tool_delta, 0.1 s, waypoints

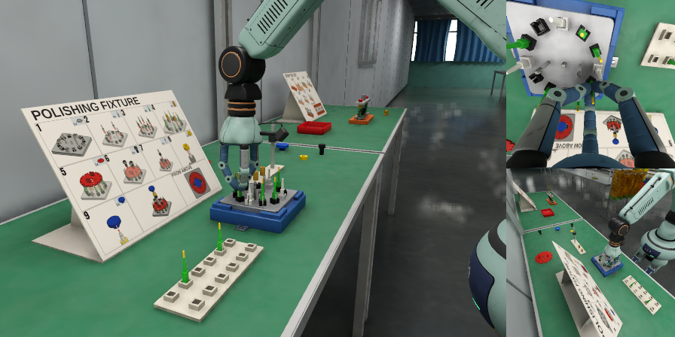R -30 265 773, -3 100 -6, -74 -6 -67, 1, tips 0 -7 146, 9 4 147, -9 3 147. Base. Camera 347, 0 29 96, 100 0 0

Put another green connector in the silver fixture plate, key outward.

R500500502500500500499t500503499i495499497m505498497
